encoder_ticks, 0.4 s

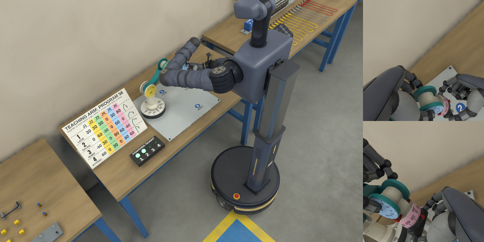R joints 27 21 -51 72 -40 18 156, 574 37 975, -1 99 -17, 100 1 0, 35, tips 14 11 125, 14 78 125, 6 45 62, -10 42 56, -22 42 51. L joints 71 20 -82 97 35 -90 73, 572 38 1067, 0 12 -99, -100 -2 0, 23, tips 15 -20 124, 15 -73 125, 6 -45 62, -10 -43 56, -22 -42 51. Torso joints 851. Base. Camera -570 951 2232, 52 -38 -77, -67 -74 -9
2358,2283,1468,2862,1594,2248,3818,35,14,11,125,14,78,125,6,45,62,-10,42,56,-22,42,51,2852,2279,1120,3153,2446,1024,2876,23,15,-20,124,15,-73,125,6,-45,62,-10,-43,56,-22,-42,51,851,0,0,2048

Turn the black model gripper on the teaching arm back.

2354,2306,1476,2872,1603,2262,3818,48,15,3,125,14,88,125,6,44,69,-10,41,61,-22,41,55,2852,2275,1120,3152,2445,1023,2879,8,21,-55,113,20,-39,113,6,-45,62,-10,-42,56,-22,-42,50,851,0,0,2048
